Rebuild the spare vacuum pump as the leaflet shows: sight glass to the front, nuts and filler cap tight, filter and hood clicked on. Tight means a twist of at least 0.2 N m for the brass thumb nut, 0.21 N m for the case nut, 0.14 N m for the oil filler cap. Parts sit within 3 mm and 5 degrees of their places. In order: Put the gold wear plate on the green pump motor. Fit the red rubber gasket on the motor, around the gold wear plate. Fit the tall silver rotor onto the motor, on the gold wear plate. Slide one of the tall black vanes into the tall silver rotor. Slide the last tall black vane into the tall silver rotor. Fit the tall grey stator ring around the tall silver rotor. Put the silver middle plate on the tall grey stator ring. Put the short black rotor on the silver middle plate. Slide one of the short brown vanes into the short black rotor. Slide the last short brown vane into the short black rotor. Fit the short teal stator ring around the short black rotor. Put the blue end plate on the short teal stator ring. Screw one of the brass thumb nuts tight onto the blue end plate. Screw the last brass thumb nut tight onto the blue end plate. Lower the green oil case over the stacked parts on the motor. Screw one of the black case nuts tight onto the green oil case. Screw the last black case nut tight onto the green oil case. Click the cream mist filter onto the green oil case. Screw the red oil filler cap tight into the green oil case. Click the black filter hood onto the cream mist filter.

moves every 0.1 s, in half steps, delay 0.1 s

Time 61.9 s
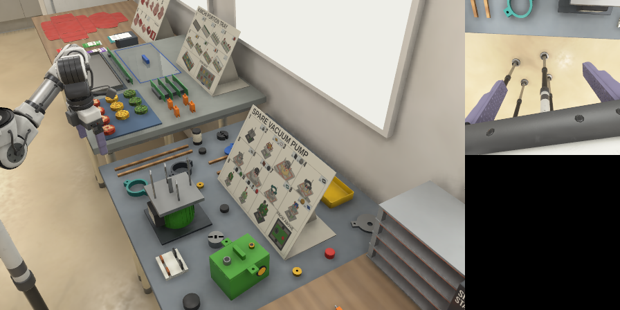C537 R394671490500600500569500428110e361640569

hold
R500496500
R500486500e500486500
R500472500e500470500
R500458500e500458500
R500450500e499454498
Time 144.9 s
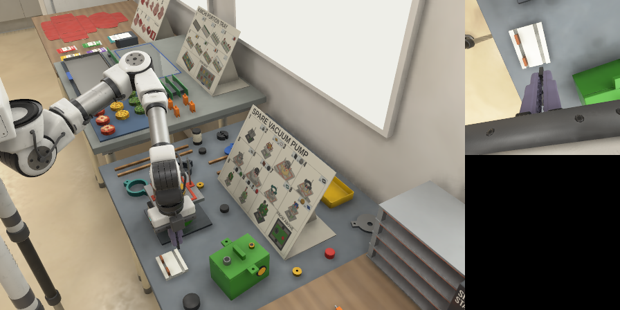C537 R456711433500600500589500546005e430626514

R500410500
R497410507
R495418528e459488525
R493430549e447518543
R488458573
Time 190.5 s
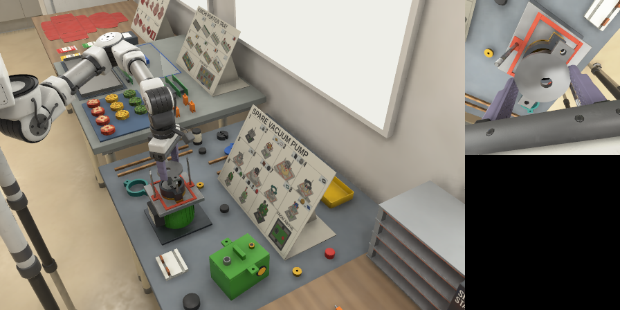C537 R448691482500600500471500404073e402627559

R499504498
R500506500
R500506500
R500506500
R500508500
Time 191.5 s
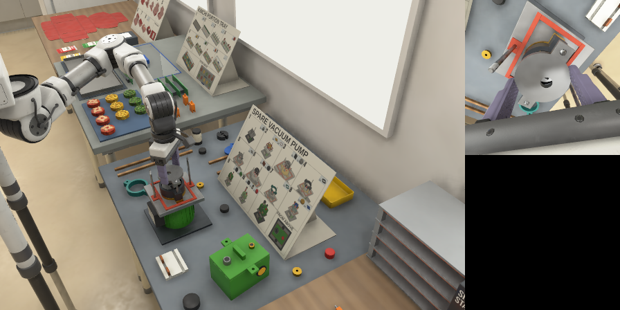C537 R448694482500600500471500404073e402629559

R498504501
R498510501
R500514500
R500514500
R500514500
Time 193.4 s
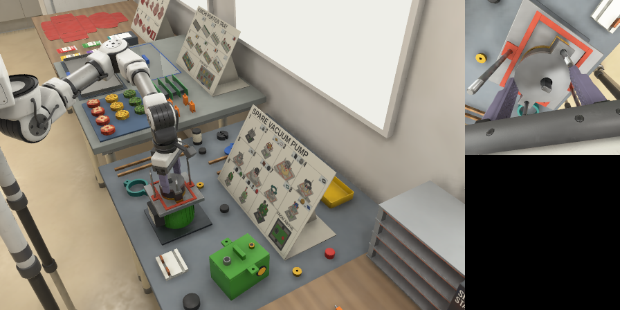C537 R448702482500600500471500404073e403633559

hold
hold
hold
hold
hold
R500484500
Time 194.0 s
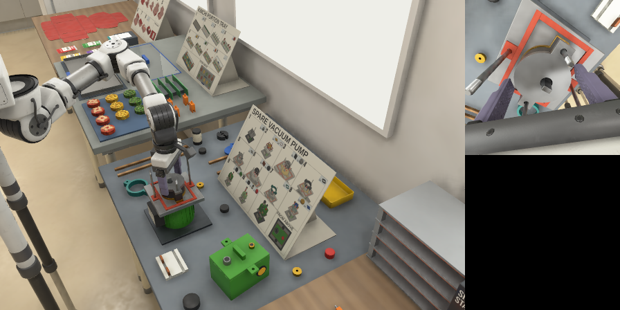C537 R448703482500600500471500404088e403633560

R500464500
R500438500
R503420500
R504412512500498500500
R507420527498494501500
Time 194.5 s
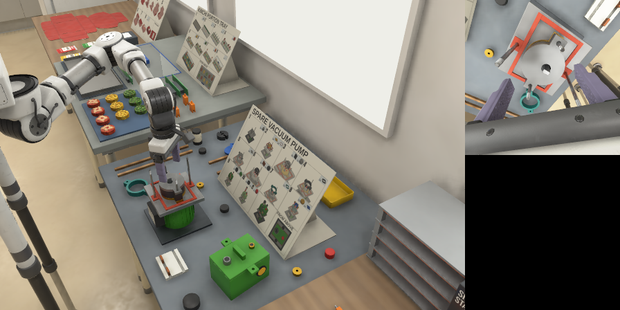C537 R449688482501600500471500404088e402627559

R515450558498486501500
R521482585501476502500
R523498594501470502500
R519500592500466500500
R518498588502464499500
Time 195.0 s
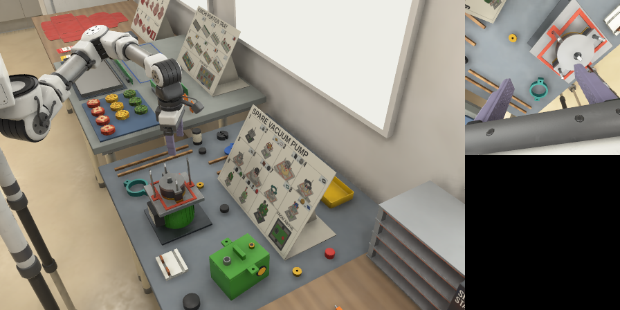C537 R453679501500600499490499401088e390623564

R517496583502464499500
R517498579500466500500
R516502574500466500500
R518502570500466500500
R519502568500466500500
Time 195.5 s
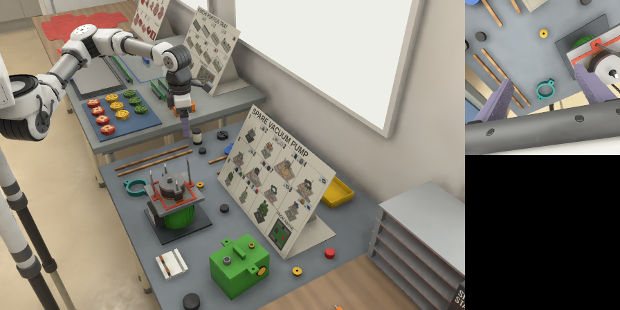C537 R458679523500600499523499403088e380624568

R518504566500466500500
R519506565502464499500
R522510563502464499500
R522514563501466502500
R520516562501466502500
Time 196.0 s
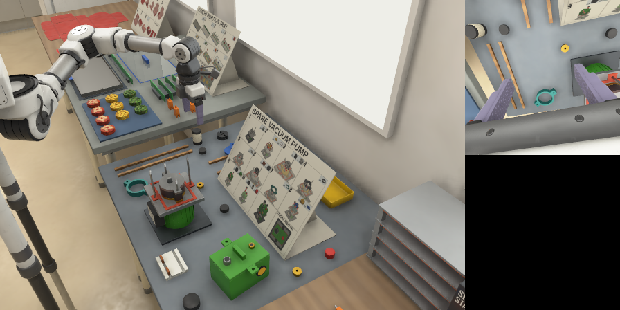C537 R463681541500600500554499416088e377624569

R520518562500466500500
R520520562502466499500
R521520561502464499500
R522522563500464500500
R524522564500466500500
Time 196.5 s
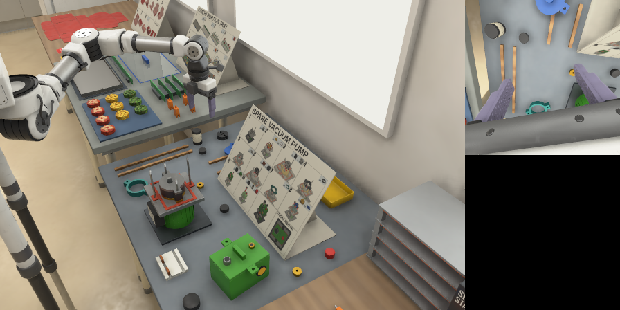C537 R469686557500600500578500438088e379627569

R525526566502466499500
R527528569502466499500
R529528575500466500500
R530528580500466500500
R529534582502466499500
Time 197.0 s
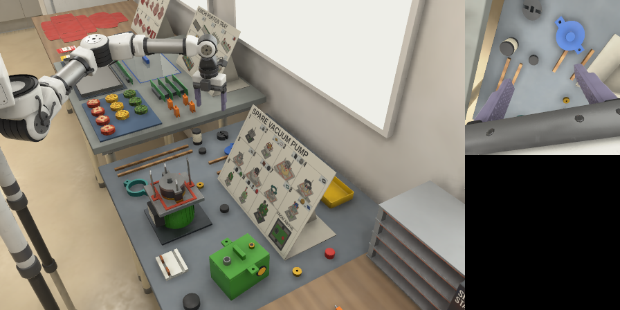C537 R476693577500600499594500466088e385632568

R529542582502470499500
R528560574502478499500
R523578560502486499500
R515588536502492499500
R507586517
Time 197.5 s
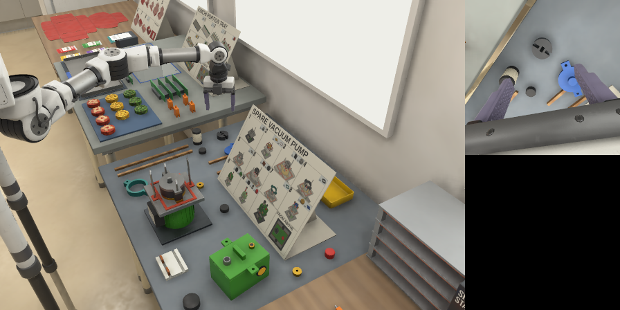C537 R483709596500600499599500487088e398642564

R503568505
R502546499
R500522497
R500508500
hold
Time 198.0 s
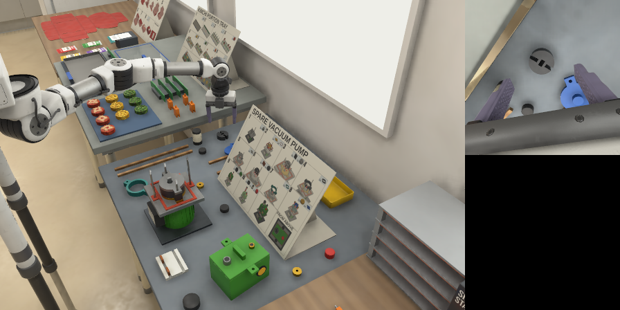C537 R483722596500600500599500487088e401650562

R500500500
hold
hold
R499514498500500500478
R497532500
R497546500
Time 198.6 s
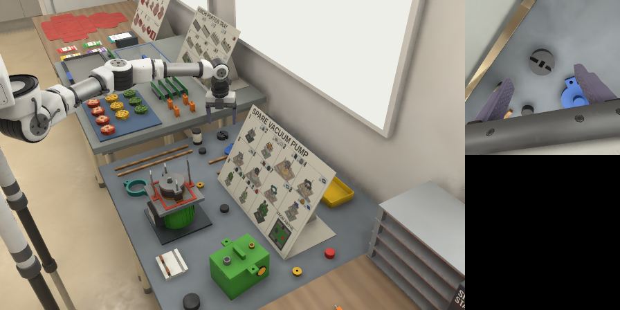C537 R483724596500600500599500487088e401651562

R500552500500502500500
R500548500
R498538501501500502500
R497528500
R499518498
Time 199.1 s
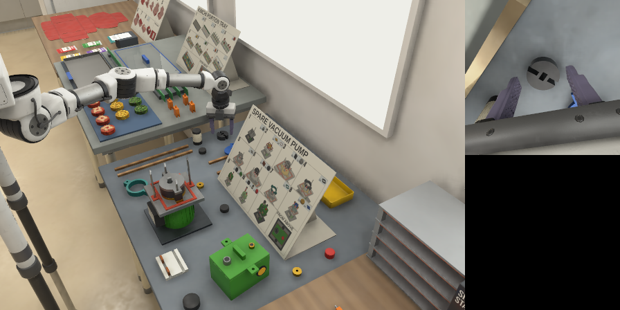C537 R483736596499600500599501487066e403657560

R500514500
R500512500
R500508500
hold
hold
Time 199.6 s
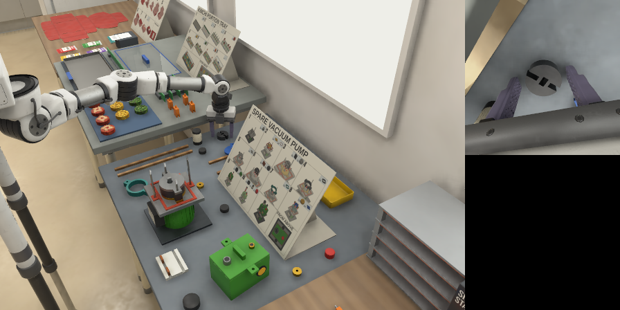C537 R483739596499600500599501487066e403659559

R500498500500500500460
R500500500500500500460
R500500500500500500460
hold
R500500500500500500460
R500500500500500500490
R500500500500500500490
R500500500500500500490
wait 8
R500484500
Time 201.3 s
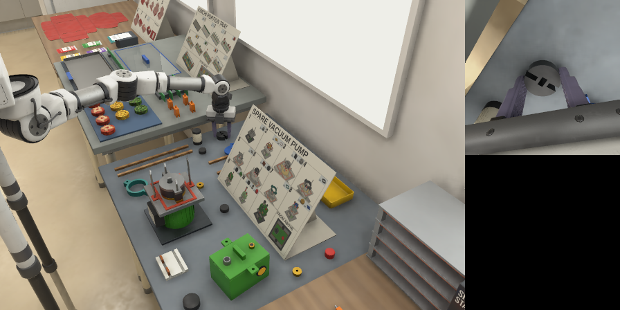C537 R483739596499600500599501487047e403659559

R500464500
R500438500
R500420497500502500500
R500410500
R500408500500502500500
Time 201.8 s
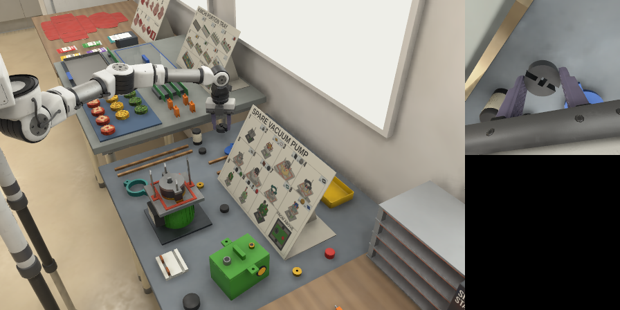C537 R483728596500600500599500486047e401653562

R498406494500504500500
R494406482
R488414459498502501500
R482428440498504501500
R476448424
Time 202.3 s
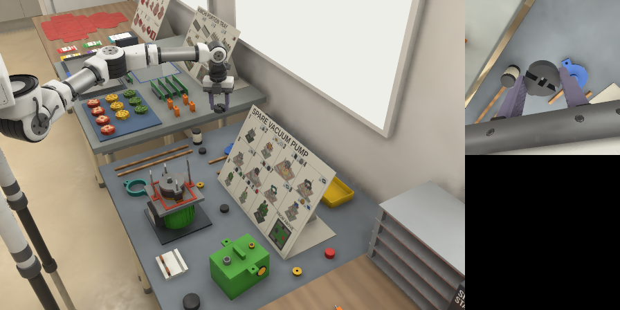C537 R482703592500600500599500484047e396639565

R471462415500502500500
R469472412500504500500
R467476413497504500500
R469474412497504500500
R471470410498504501500
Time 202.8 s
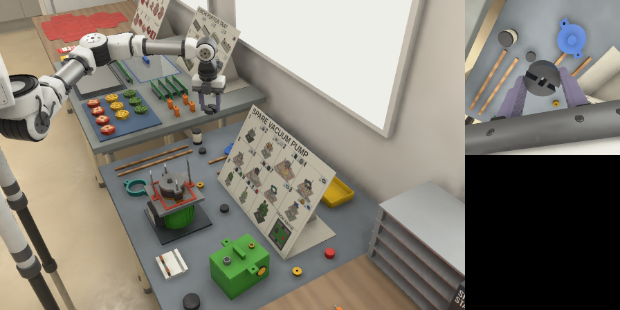C537 R474693570500600501598500480047e383631569

R472470409
R472470409498504501500
R473472411
R475472413498504501500
R474474408
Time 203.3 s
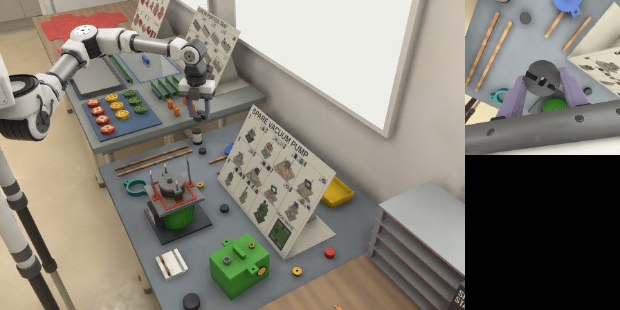C537 R466685546500600501597501477047e379624569

R474478405499504498500
R473484406
R474490408498504501500
R474494408
R474496408500502500500
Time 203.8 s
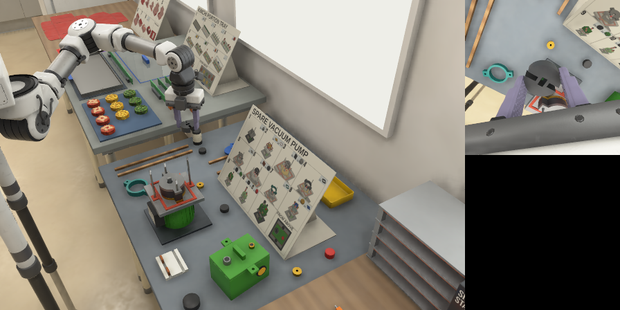C537 R459680521500600500597500474047e381618566

R472498409500504500500e527480483
R473500411
R475500410e545516488
R475500410497502500500
R476508419
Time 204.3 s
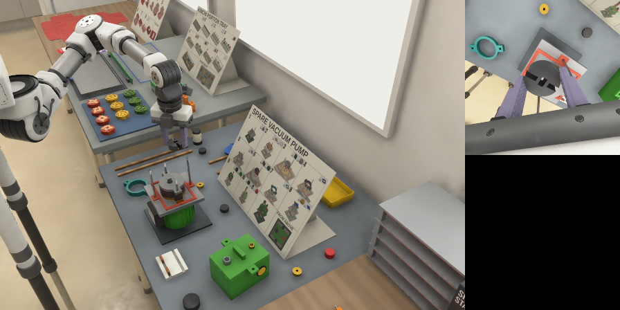C537 R451680496500600501596501472047e390616562

R479516432500502500500
R488530455
R495542479
R500540493
R499532498
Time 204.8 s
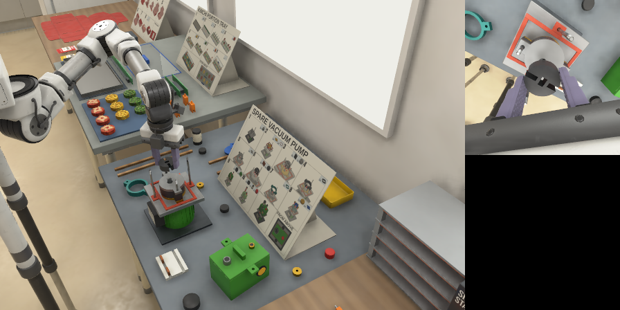C537 R447686481500600500596500471047e400618558

R500524500
R502518499
R500510500
hold
hold
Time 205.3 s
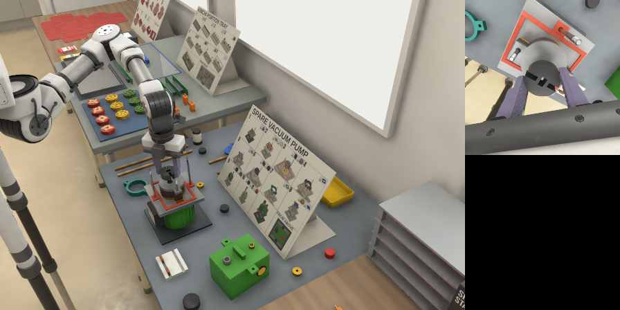C537 R447693481500600500596500471047e401621558

hold
R500502500
R500504500
R500506500
R500506500
R499506498
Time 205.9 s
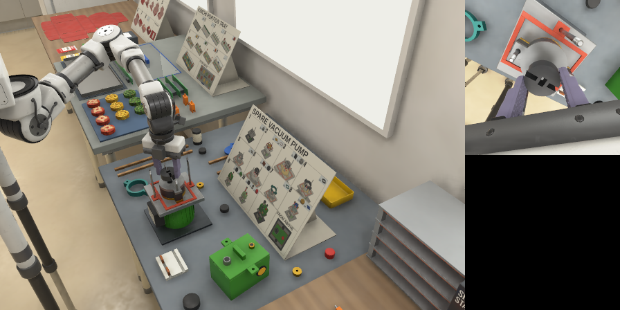C537 R447694481500600500596500471047e402621558

R499504498
R500502500
hold
R498500501
hold
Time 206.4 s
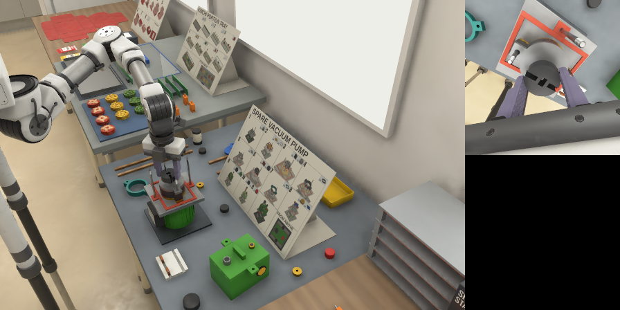C537 R447695481500600500596500470047e402622558

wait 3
R501498502
hold
R498500501
hold
R500500500
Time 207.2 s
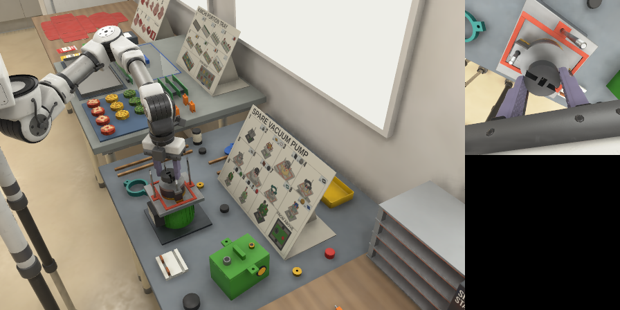C537 R447695481500600500596500471047e401622558

R501500502
R501502502
R500502500
R499502498
hold
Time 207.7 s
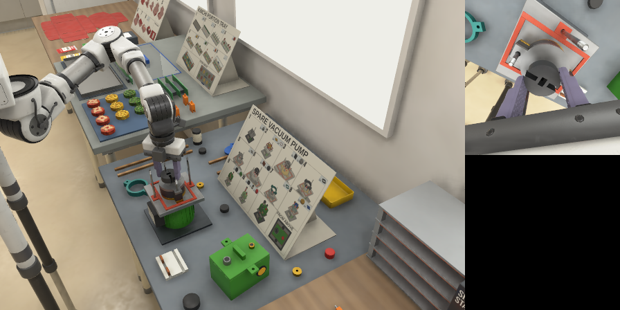C537 R447696481500600500596500471047e402622558

hold
hold
R500502500
R500506500
R500508500
R500506500
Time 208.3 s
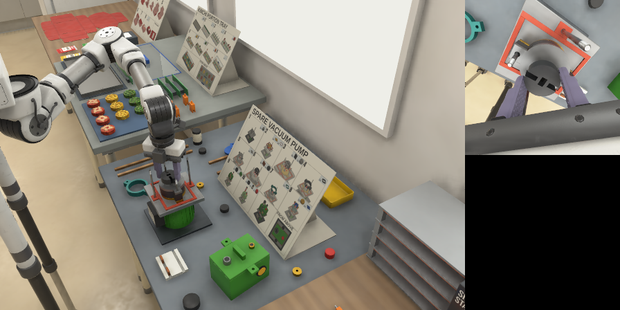C537 R447697481500600500596500471047e402623558

R500506500
R500506500
R500506497
hold
R500502500
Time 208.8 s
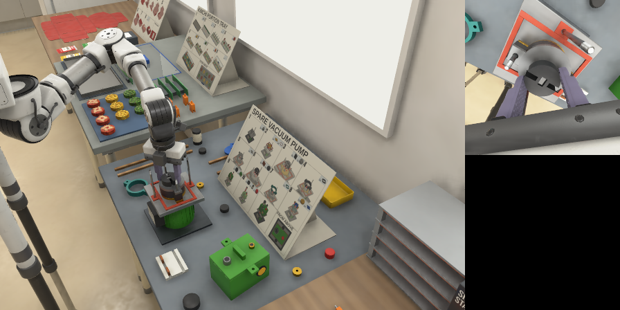C537 R447699481500600500596500470047e402624558

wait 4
R500502500500500500514
R500502500500500500513
hold
hold
hold
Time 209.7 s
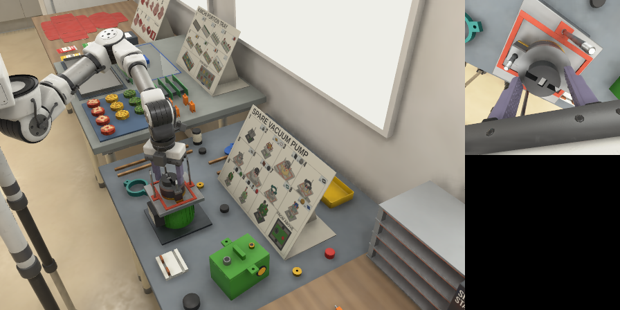C537 R447699481500600500596500470061e403624558

hold
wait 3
R500484500
R500464500e494492502
R500442500
R499426496
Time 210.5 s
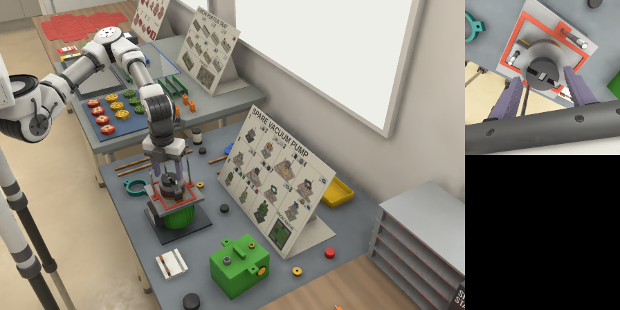C537 R447694481500600500596500470060e402623558

R497430478500494500500
R493446456500486500500
R494474443500476500500e537482466
R494500440500470500500e550512470
R492510444500468500500
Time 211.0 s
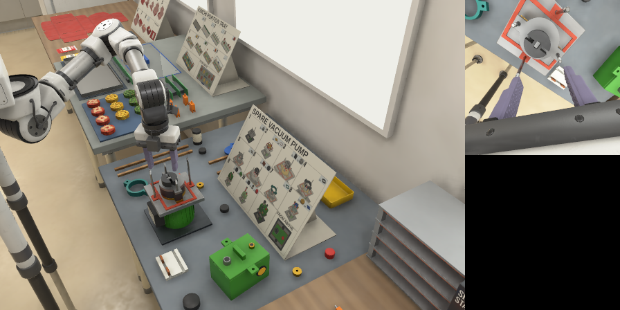C537 R446681471500600500599500483060e405615553

R493510449500466500500
R492508451500466500500
R494508453500466500500e533496467
R496510453500466500500e537514469
R496512453500466500500e540526469
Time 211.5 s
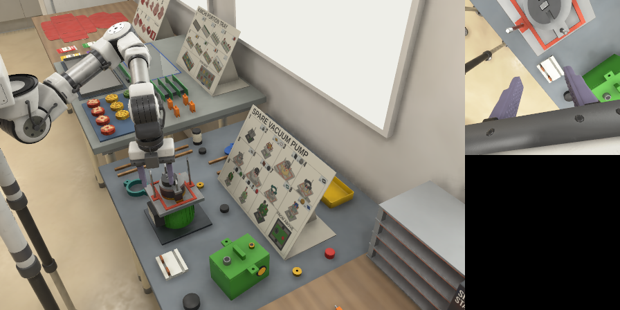C537 R444683458500600501599500515060e416615544

R494514450500468500500
R492518447499468498500
R491532443499470498500
R491550443500476500500
R495570455498486501500
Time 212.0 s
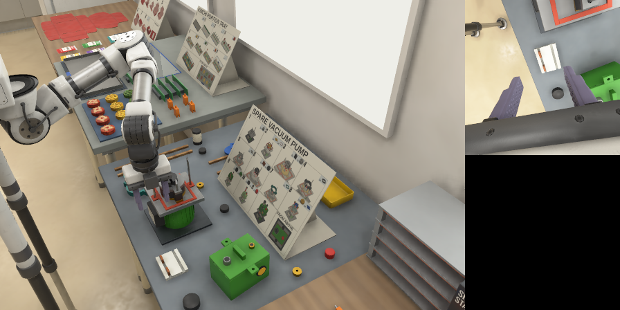C537 R442690443500600500590500543060e426617533

R498586472
R499592488
R500592497
R500588500
R500582500
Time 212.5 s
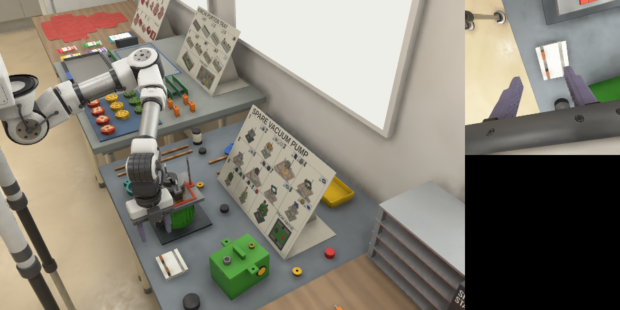C537 R441714438500600500588500547060e434628525

R500564500
R501544502
R500522500
hold
hold
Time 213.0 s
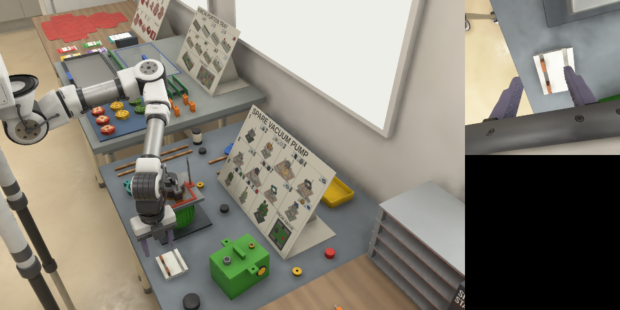C537 R441726438500600500588500547060e436636523

hold
R503512500500500500460
R504526502
R501534502
R501532502
R501524502502500499500
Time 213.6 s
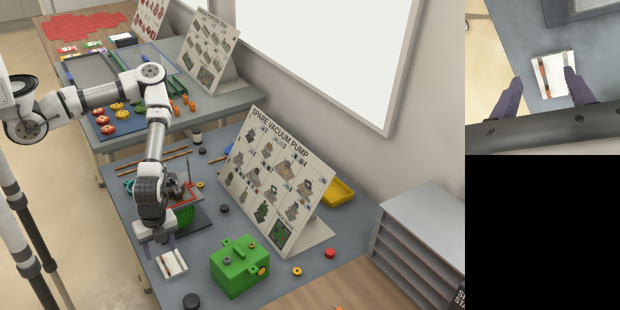C537 R442731438500600500588500547056e437639522

R501518502
R501514502
R502512499
hold
R500502500
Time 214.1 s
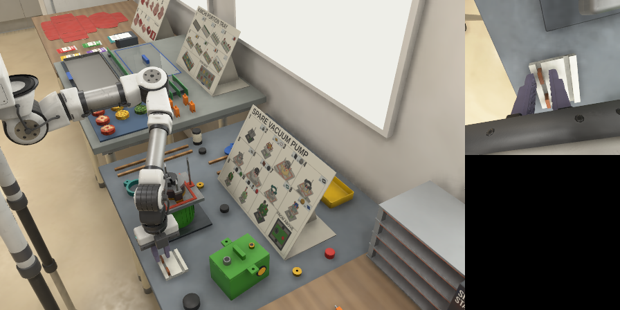C537 R442736438500600501588500547020e437641521

hold
hold
R498500501
R496500501
hold
hold
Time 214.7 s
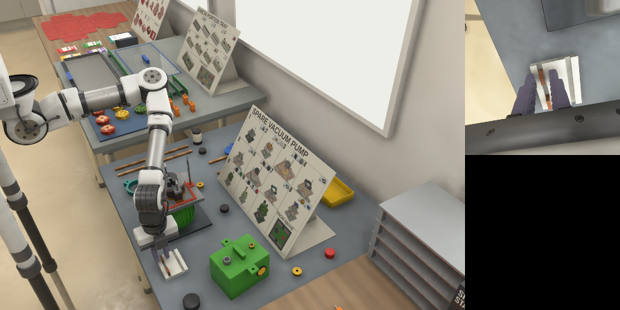C537 R442736439500600501588500547020e437642521

hold
R500500500500500500480
hold
hold
hold
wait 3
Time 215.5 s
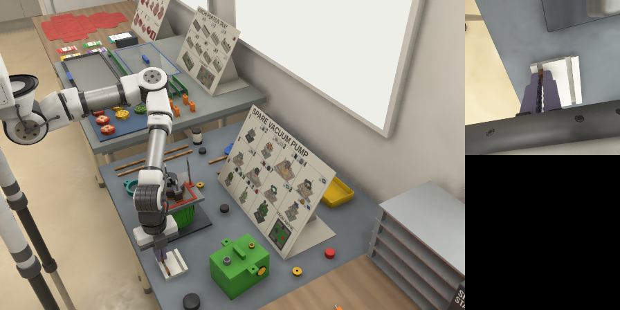C537 R442736439500600501588500547005e437642521

hold
R500484500
R500464500
R502442499
R502426499
R499414498
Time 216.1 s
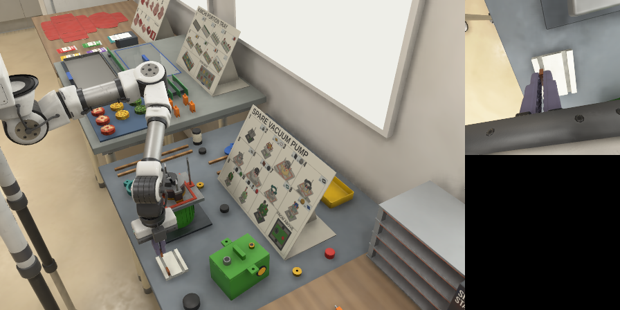C537 R442727438500600500588499547005e436637522

R499406498
R499404498
R499404498
R499404498
R500402500e481462511
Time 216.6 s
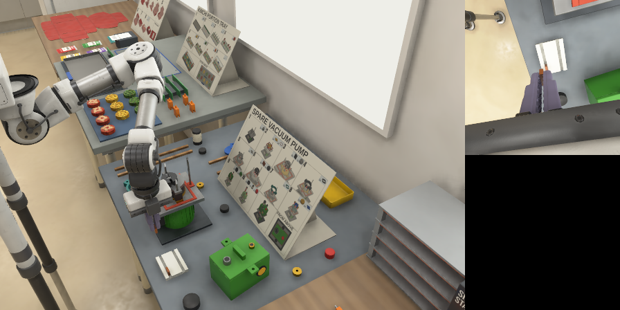C537 R442701438500600500588499547005e432623525

R501404512498498501500
R502412528e476486532
R504436554e472512554
R505462580
R507484593
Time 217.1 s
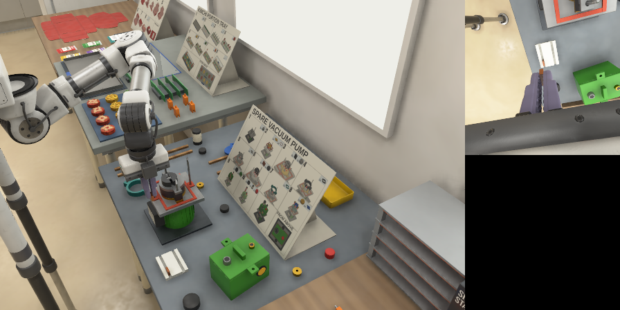C537 R442679446500600499588500547005e426618533

R507494596
R507500596e435522571
R505504597
R503504594
R503506586e430502547
